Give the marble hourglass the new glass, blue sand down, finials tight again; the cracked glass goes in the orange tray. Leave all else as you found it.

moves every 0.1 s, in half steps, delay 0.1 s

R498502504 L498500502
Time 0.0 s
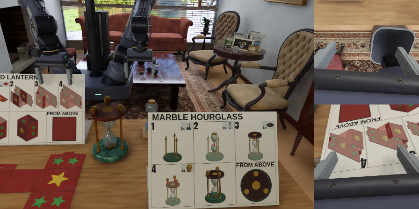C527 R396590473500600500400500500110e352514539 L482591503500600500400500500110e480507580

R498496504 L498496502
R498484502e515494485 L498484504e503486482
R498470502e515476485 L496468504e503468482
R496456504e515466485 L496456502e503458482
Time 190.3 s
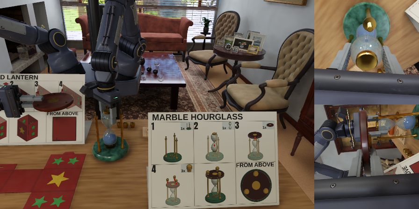C527 R399592437600500509500600500012e326528480 L456613442500600501428500569055e465493496

L502504504
L502504502
L502504502
L502504502
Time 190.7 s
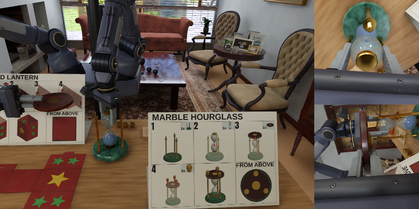C527 R399592437600500509500600500012e326528480 L456613442500600501428500569055e465494495

L502504504
hold
hold
L502502502500500500514
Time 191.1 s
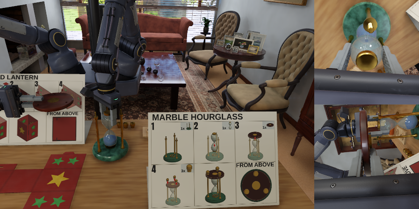C527 R399592437600500509500600500012e326528480 L456614442500600501428500569055e465494495

L502502502500500500513
hold
hold
hold
L500500504
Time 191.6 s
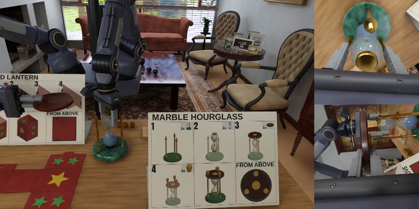C527 R399592437600500509500600500012e326528480 L457614441500600501428499569068e465494495

L500500504
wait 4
L502502504
hold
hold
L502500502
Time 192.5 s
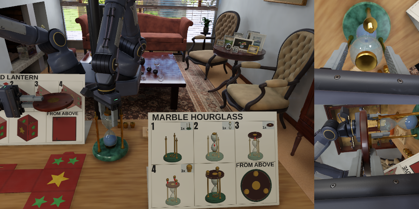C527 R399592437600500509500600500012e326528480 L456614442500600501428500569068e465494495

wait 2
L502492504
L502480504
L500472502
L500468502
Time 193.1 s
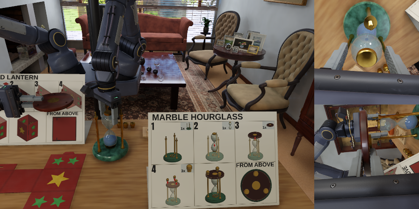C527 R399592437600500509500600500012e326528480 L457612442500600501428499569068e465493496

L502460502
L504450504
L504440506e502492510
L506434510500500500505
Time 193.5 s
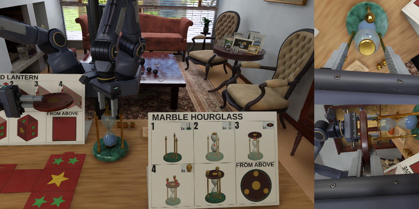C527 R399592437600500509500600500012e326528480 L457602442500600501428500569068e467489501

L507424514
L509420516500500500504
L513414518
L513420518
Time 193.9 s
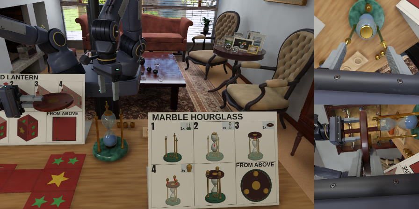C527 R399592437600500509500600500012e326528480 L458587444500600500428499569073e472484512

L509452514
L504484506
hold
hold
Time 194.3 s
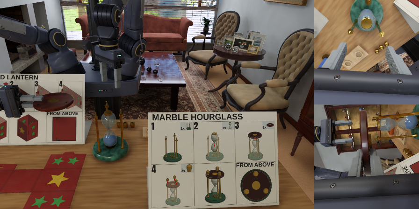C527 R399592437600500509500600500012e326528480 L460576446500600500428499569072e476482519

hold
hold
R536500505
R570500508
R582500511
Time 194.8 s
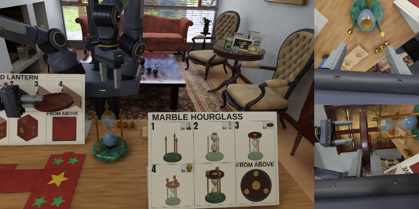C527 R402592437600500509500600500012e327528479 L460576446500600501428499569072e476482518

R580500511 L502500504
R578500511
R578498513e543518470
R578498511
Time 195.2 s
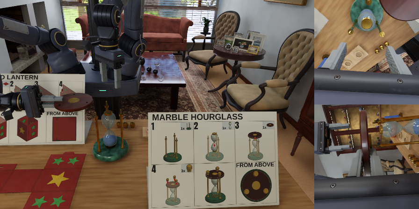C527 R419592439600500509500600500012e333529476 L460576446500600501428499569072e476482518

R578498511
R574500511
R568502510
R558504510
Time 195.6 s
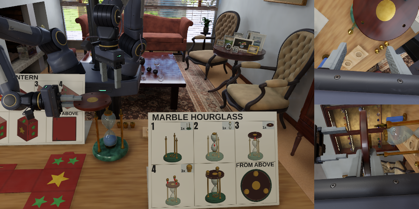C527 R434592440600500509500600501012e340530472 L460576446500600501428499569072e476481518

R544506508
R528510505
R516512505
R506514502
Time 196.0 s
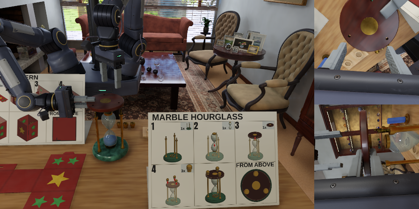C527 R446593441600500509500600500012e345533469 L460576446500600501428499569072e476481518

R502514502
hold
hold
hold
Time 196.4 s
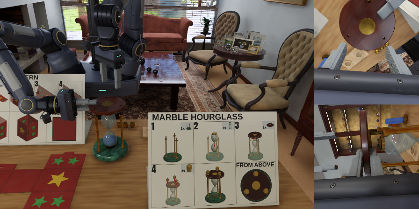C527 R447596441600500509500600500012e346535468 L460576446500600501428499569072e476481518

hold
R500502504
R500504504
R500504504
R502502504
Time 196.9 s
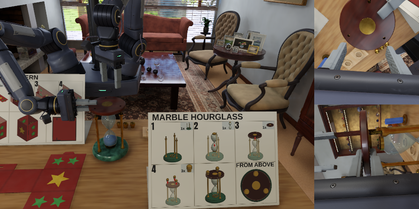C527 R447596441600500509500600500012e346535468 L460576446500600501428499569072e476481518

R502502504
hold
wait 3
R500502502
R500504504
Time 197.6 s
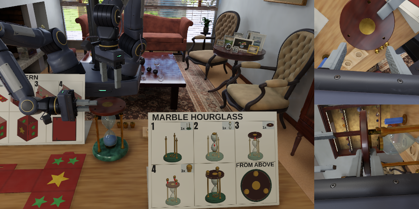C527 R447597441600500509500600500012e346536468 L460576446500600501428499569072e476481518

R500504504
R500504504
R500504502
R500504502
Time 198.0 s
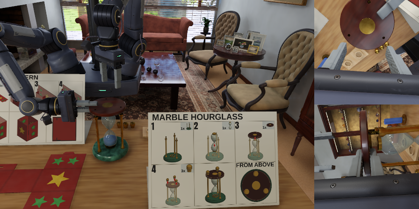C527 R447597441600500509500600500012e346536467 L460576446500600501428499569072e476481518

R500504504
R500502504
hold
hold
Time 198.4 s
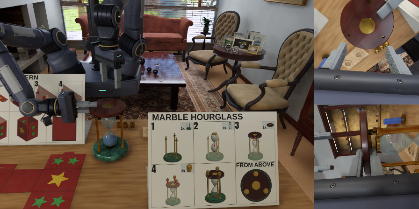C527 R447598441600500509500600500012e346537467 L460576446500600501428499569072e476481518

R500502504
R500504504
R500508504
R500508504
R500506504
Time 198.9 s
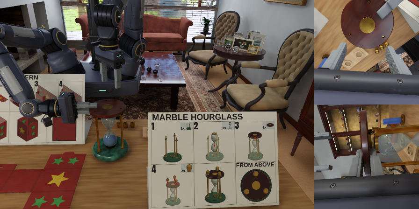C527 R447599441600500509500600500012e346538467 L460576446500600501428499569072e476481518

R500506504
R500506504
hold
R500502502
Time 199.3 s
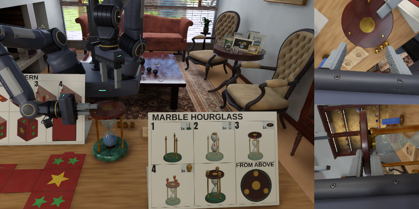C527 R447600442600500509500600500012e346539466 L460576446500600501428499569072e476481518

R500504502
R500504502
R500504504
R500504504
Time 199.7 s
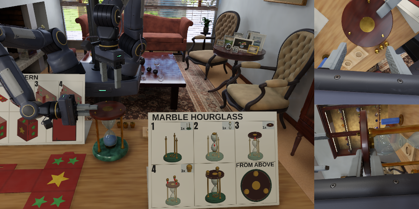C527 R447601441600500509500600500012e347540466 L460576446500600501428499569072e476481518

hold
R500502502
hold
hold
R500502502500502500518
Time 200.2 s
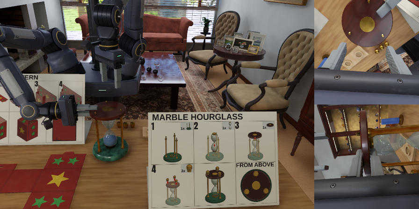C527 R447602441600500509500600500012e346540466 L460576446500600501428499569072e476481518

hold
hold
hold
hold
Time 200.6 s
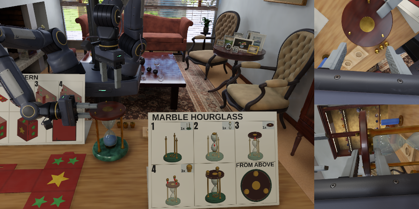C527 R447602441600500509500600500030e346540466 L460576446500600501428499569072e476481518

hold
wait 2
R486502503 L505506518500482500503
R472502501e502506498 L509512530500466500495
R466500501 L509510534498462500500
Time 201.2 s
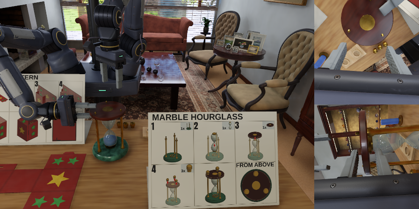C527 R444602441600500508500600500030e346540466 L461577448499600501422499562072e476481519

R468498501 L509508534500462500490
R468500499 L509508536500462500500
R470500501500498500507 L511510536500462498497
R470500503500496500500 L511510536500462498500e480502491
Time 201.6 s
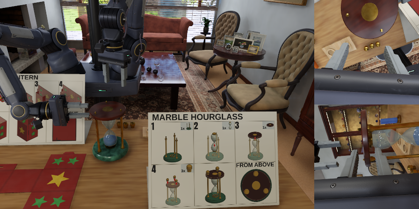C527 R438602441600500509500600500030e343538468 L463580455499600500408499538062e478480524

R472500505500492500514 L511512536500462500500
R476500505500490500500 L511510536500462500500
R476500505500490500506 L513510536500460500495
R476500507500492500500 L511510538500462500500
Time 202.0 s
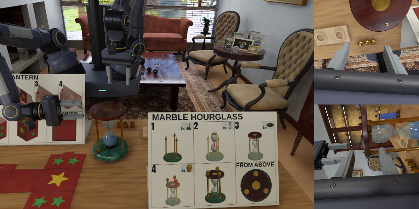C527 R432601441599500514500600500050e341537469 L465582461499600500401499510057e480479529

R476500507500492500507 L511510540500462500500
R476500507500490500500 L511508540500462500500
R474500507500490500507 L511508538500462500496
R472498505498490500500 L511510538500462498500
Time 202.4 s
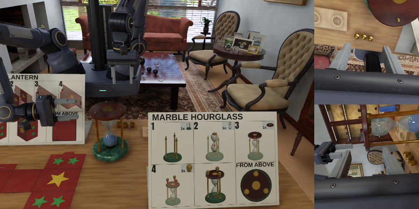C527 R426601442598500521499600500063e340537469 L467584469499600500402499482053e483479534

R472498505500492500506 L511512538500460498497
R476498505500492500500 L509512536500462500500
R480500505500492500500 L511514534500462500500
R488500506500494500500 L511520532500462500500
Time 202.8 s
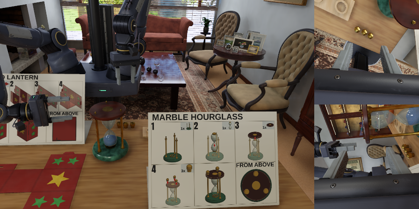C527 R420601442596501527499600500070e339537470 L469587476499600500411499454050e487479538

L509526530500464500495
R500500504 L507530528500466498500
L509534524500464498500e436494456
L507536520500464500500
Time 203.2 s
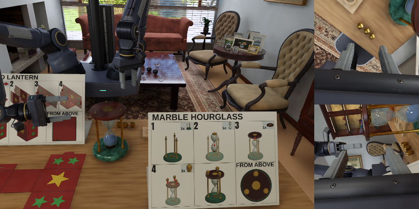C527 R419601442596501529499600500070e339537470 L471594481500600500427500432045e487479538

L507538518500466500496
L507542518500466500500
L507540516498466500497
L507544516498464500500
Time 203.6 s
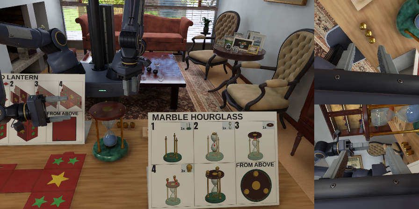C527 R419601442596501529499600500070e339537470 L473603484499600500447500415038e477479531

L505548516500468500500
L505556514500480500500
L504562512
L502562508
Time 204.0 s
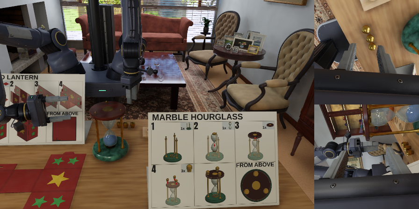C527 R419601442596501529499600500070e339537470 L474615486500600500464500407038e470482518

L502564504
L502566504
L502568504
L502568504
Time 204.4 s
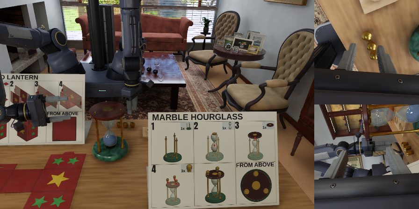C527 R419601442596501529499600500070e339537470 L474629486500600500463500407038e472491499

L502566504
L502540504
L500516504
hold
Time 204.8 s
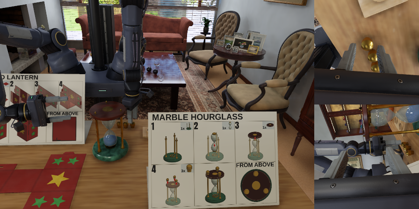C527 R419601442596501529499600500070e339537470 L474640487499600500463500407038e476502485

hold
L502524500
L502546500
L502542500
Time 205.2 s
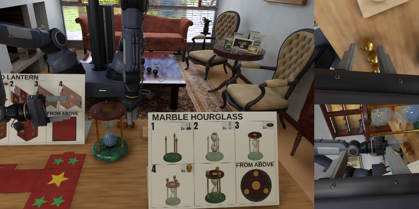C527 R419601442596501529499600500070e339537470 L474643486499600500463500407038e477505483

L500526502
L500516504
L500514504
hold
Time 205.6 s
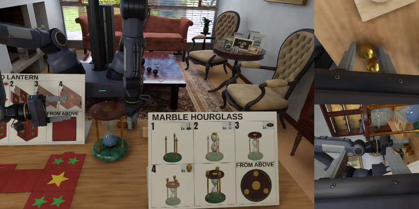C527 R419601442596501529499600500070e339537470 L474648486499600500463500407038e479511478

L502504502
L502502504500500500462
hold
hold
hold
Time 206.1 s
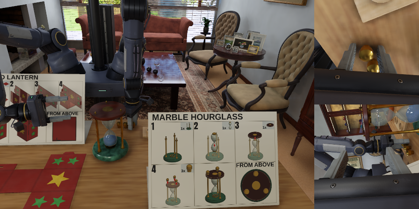C527 R419601442596501529499600500070e339537470 L474649486499600500463500407038e479513477

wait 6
L500504502
hold
hold
L500484502
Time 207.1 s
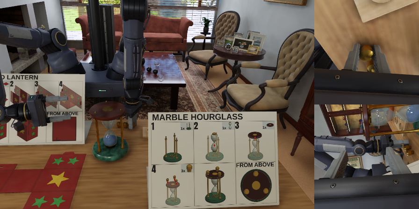C527 R419601442596501529499600500070e339537470 L474649486499600500463500407024e479513477

L500464502
L498452504
L498448504
L498440504
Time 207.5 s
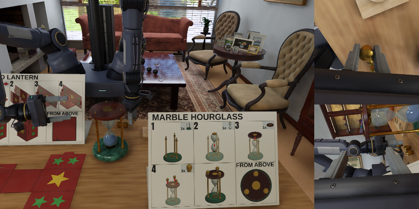C527 R419601442596501529499600500070e339537470 L474640486499600500463499407024e477505483

L500432502
L498428502
L498426502
L498426502
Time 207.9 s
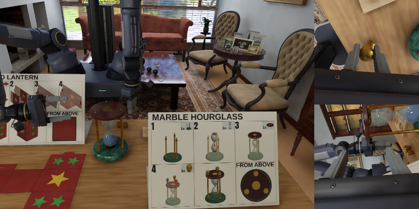C527 R419601442596500529499600500070e339537470 L473625486499600500463499407024e472490500

L498424502
L496426500500500498500
L494430498500498498500
L494436492500488498500
